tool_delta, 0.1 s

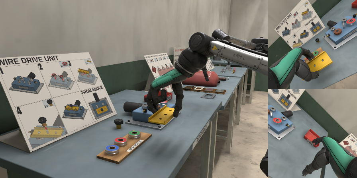R 292 181 1128, 0 100 0, -92 0 40, 96, tips 15 -12 123, 24 105 124, 6 106 125, -10 40 67, -21 39 60. L 92 207 671, 0 100 1, 88 1 -48, 45, tips 15 -15 124, 23 -75 125, 6 -75 126, -11 -42 56, -22 -41 51. Base. Camera 319, 0 20 98, 100 0 0

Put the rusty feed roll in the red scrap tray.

R500501500t500500500i499500500r500499500l501500501 L486508549499499500485t501480497i499509498m500509498r500500500l500500500 B500500500
